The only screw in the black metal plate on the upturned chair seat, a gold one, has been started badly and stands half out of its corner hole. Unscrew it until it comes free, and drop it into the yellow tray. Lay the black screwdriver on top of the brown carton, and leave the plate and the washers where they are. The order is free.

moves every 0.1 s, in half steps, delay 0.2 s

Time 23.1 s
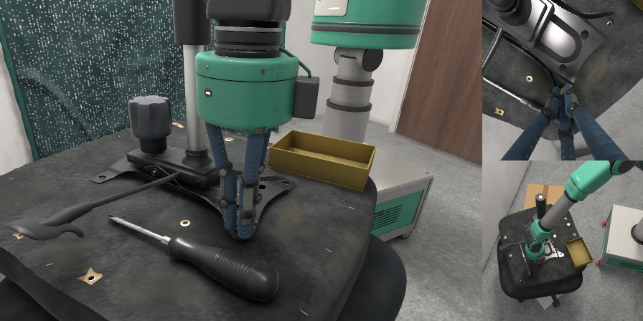C525 R505561326500600500554500584011e542393404

R500498500500396500500
R500498500498396499500
R500498500500394500515
R500500500500394500508
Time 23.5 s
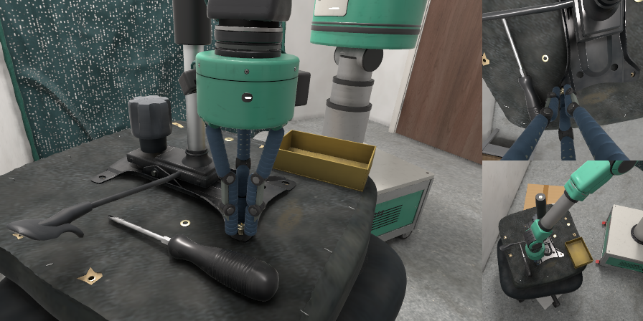C525 R505561326500600500482500598011e542393404

R500500500500408500500
R500500500500444500500
hold
hold
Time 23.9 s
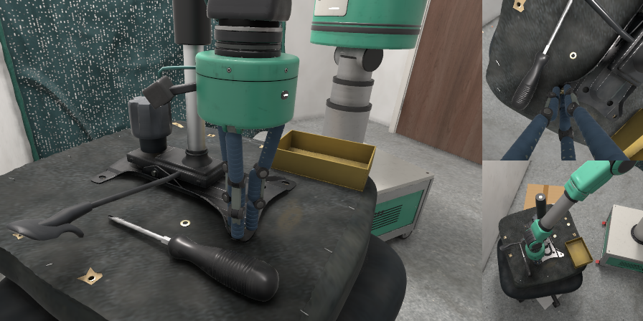C525 R505561326500600500427500569011e542393404

hold
hold
hold
R500498500500542500500
R500498500500584500500
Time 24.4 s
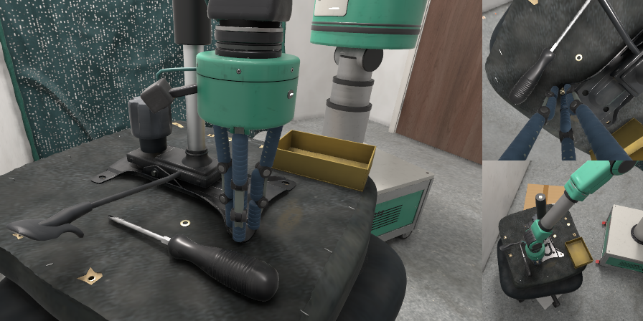C525 R505561325500600500422500562019e542393404

R499498502500604500500
R500500500500606500500
R500500500500606500500
R500500500500606500500
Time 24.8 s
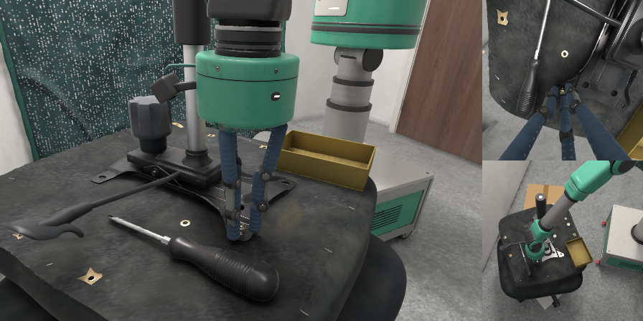C525 R504561326500600500467500595019e542393404

R500498500500606500500
R500498500500604500500
R500500500500606500500
R500500500500606500500
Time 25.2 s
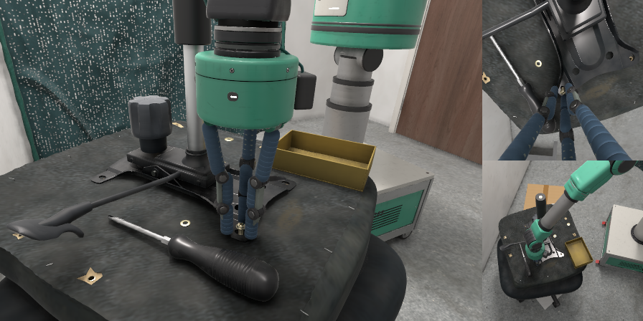C525 R505561326500600500542500591019e542393404

R501500503500606500500
R503502507500604500500
R501500503500604500500
R500500500501606498500
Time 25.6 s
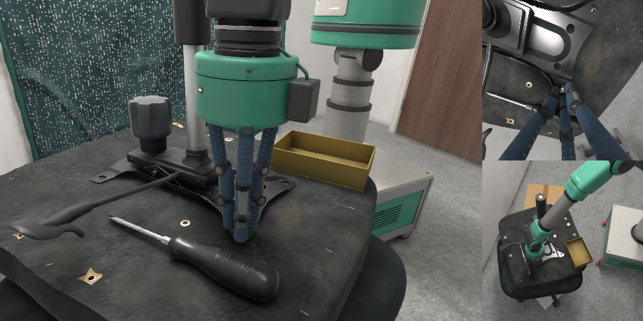C525 R505561325500600500593500537019e542393404

R500498500500606500500
R500498500500606500500
R500498500500604500500
R498500499500604500500
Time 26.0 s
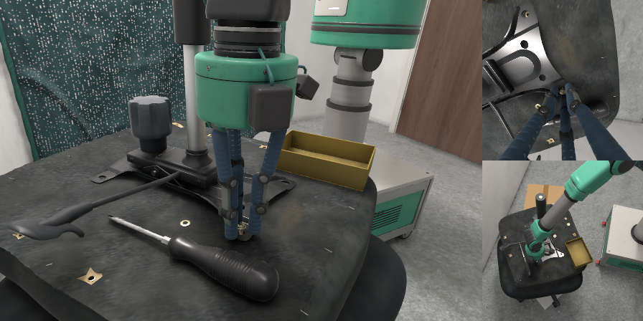C525 R505561326500600500593500463019e542393404

R500500500500606500500
R500498500500606500500
R500498500500606500500
R501500503500604500500
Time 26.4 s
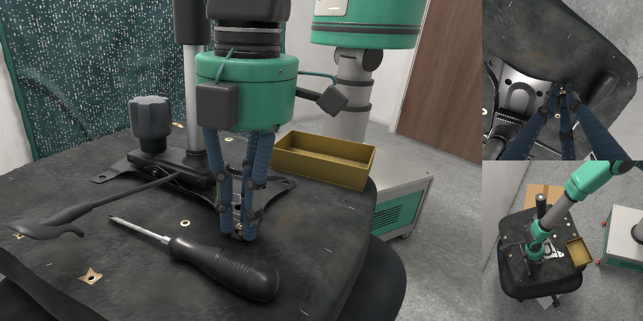C525 R505561325500600500542500409019e542393404

R501502505500606500500
R501500503499606502500
R500500500500606500500
R500498500500604500500
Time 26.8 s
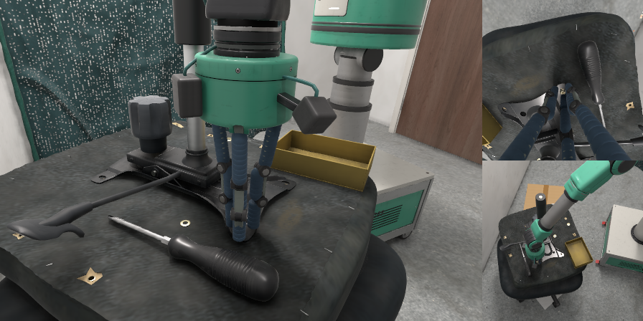C525 R504561325500600500468500405019e542393404

R500500500500606500500
R500498500500606500500
R500498500500606500481
R500500500500604500500
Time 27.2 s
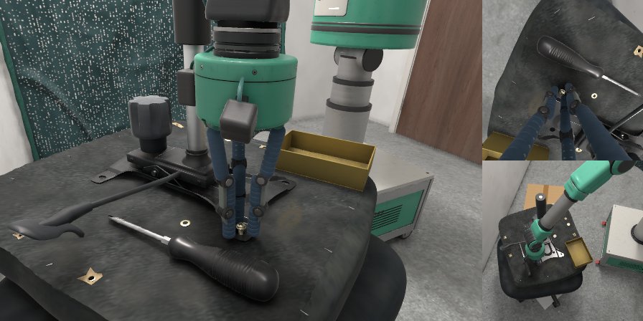C525 R505561326500600500412500453019e542393404

R502500501500592500500
R500500500500554500500
hold
hold
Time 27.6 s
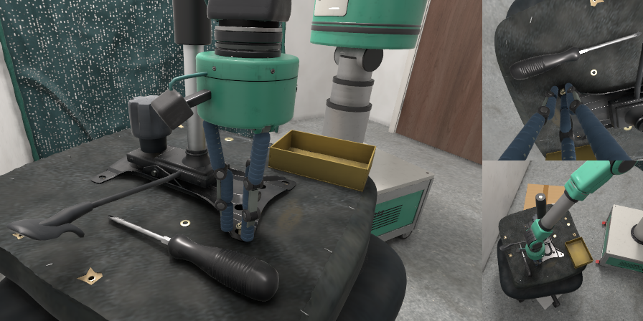C525 R505561326500600499402500520012e542393404

R500498500500500500500
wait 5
R500496500
hold
hold
R500496500500458500500
R500496500500416500500
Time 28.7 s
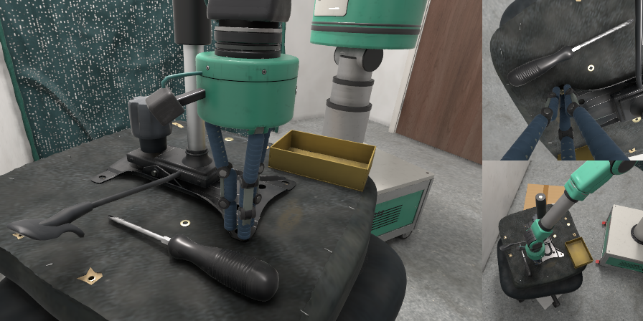C525 R505561326500600500403500523011e542393404

R500496500500396500500
R500496500500394500500
R500496500500394500500
R500496500500396500500
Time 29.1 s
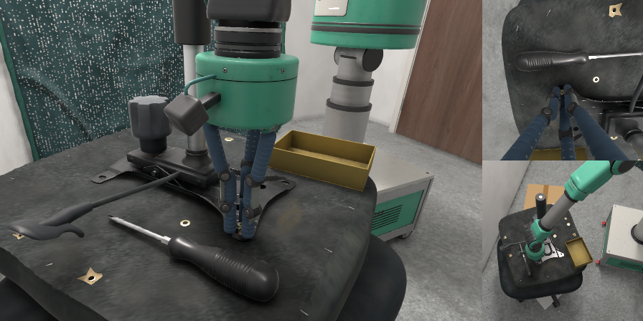C525 R505561325500600500406500467011e542393404

R500496500500394500500
R500496500500394500500
R500496500500394500500
R500496500500394500500
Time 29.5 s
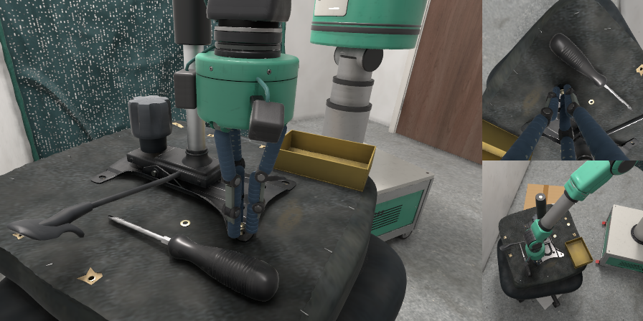C525 R505561325500600500455500411011e542393404

R500496500500396500500
R500496500500396500500
R500496500500394500500
R500496500500394500500
